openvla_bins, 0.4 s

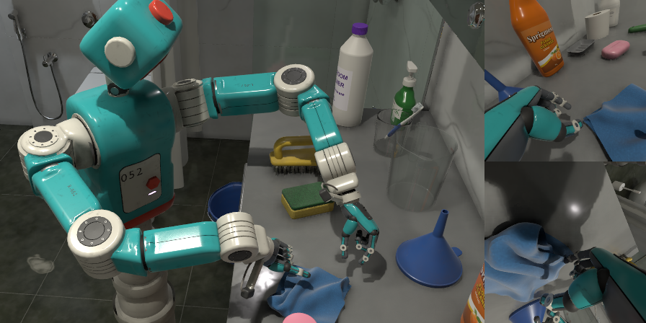R 96 188 817, 89 42 18, -23 8 97, 34, tips 10 1 82, 10 61 83, 4 29 49, -7 27 43, -15 26 39. L 189 161 813, -28 96 9, -88 -29 36, 10, tips 10 -17 83, 10 -45 83, 5 -29 49, -6 -27 44, -14 -26 39. Camera 654, 1 -82 -58

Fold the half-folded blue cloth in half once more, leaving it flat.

128 128 128 128 128 128 147 128 128 128 128 128 128 128 128 128 128 128 128 128 128 128 137 118 128 110 150 155 41 128 128 128 128 128 128 128 128 128 128 128 128 128 128 128
